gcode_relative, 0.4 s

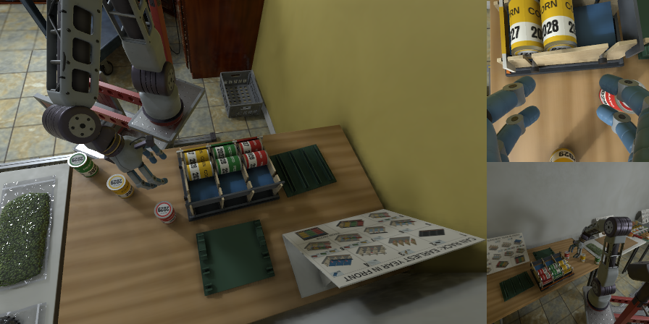R 524 -331 944, 43 19 -89, 53 -85 7, 66, tips 18 -41 147, 18 41 146, -18 40 146, -18 -41 146. Base. Camera 790 -529 1561, -6 47 -88, 93 34 12

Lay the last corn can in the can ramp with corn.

G91 G1 X-61.0 Y-36.0 Z-10.2 A9.8 B-12.7 C0.2 S66.2
